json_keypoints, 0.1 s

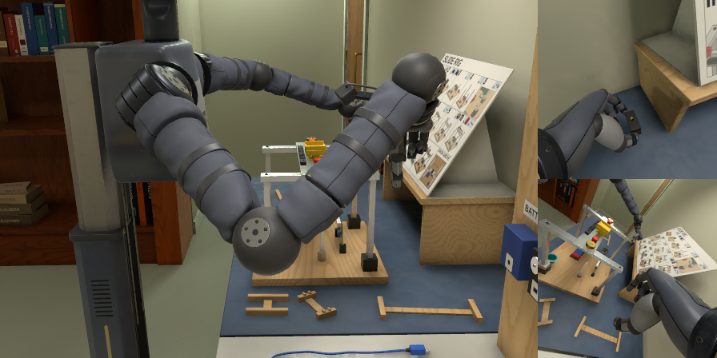R 480 -245 1090, 3 13 -99, 17 98 14, 38, tips 15 10 124, 15 82 125, 6 43 74, -10 40 66, -22 39 60. L 633 437 901, 0 -42 -91, -100 1 0, 21, tips 15 -21 124, 16 -71 125, 6 -45 63, -10 -42 56, -22 -42 51. Base. Camera 251 -1112 1362, 1 95 -30, 100 -2 -2
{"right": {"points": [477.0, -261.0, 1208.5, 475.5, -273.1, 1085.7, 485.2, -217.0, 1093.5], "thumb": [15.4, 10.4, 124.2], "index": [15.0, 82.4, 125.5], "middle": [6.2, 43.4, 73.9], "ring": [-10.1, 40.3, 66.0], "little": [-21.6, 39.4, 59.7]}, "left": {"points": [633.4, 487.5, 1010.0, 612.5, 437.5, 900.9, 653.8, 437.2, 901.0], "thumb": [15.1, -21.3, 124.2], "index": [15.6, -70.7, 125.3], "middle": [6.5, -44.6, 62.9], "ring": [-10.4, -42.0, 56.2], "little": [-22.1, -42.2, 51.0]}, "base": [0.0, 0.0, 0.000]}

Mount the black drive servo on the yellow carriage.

{"right": {"points": [476.8, -261.1, 1208.5, 475.3, -273.2, 1085.8, 485.0, -217.1, 1093.5], "thumb": [15.3, 10.4, 124.2], "index": [15.0, 82.6, 125.5], "middle": [6.3, 43.5, 74.0], "ring": [-10.1, 40.3, 66.1], "little": [-21.4, 39.4, 59.8]}, "left": {"points": [608.9, 483.3, 1015.0, 595.4, 433.0, 906.2, 621.3, 432.7, 906.1], "thumb": [17.0, -39.2, 120.2], "index": [17.5, -53.8, 121.2], "ring": [-10.7, -42.2, 56.1], "little": [-21.7, -42.2, 50.9]}, "base": [-0.1, -0.1, 0.000]}
